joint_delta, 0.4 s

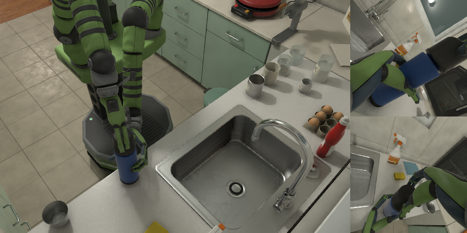R joints -46 29 -64 109 -9 15 25, 645 -374 255, 3 1 -100, 88 -47 2, 77, tips 13 -2 146, 22 89 145, 5 90 145. L joints -51 86 -14 79 18 -60 81, 645 -398 115, 34 -94 -1, -94 -34 0, 76, tips 15 4 146, 23 -87 144, 6 -87 145. Torso joints 498. Camera 1202 -651 1046, -48 44 -76, 67 74 1

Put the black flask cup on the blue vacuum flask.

R448580427487534542608485t503527503i498474496m500488499 L498500500499504500496485t500475503i499527496m500514497
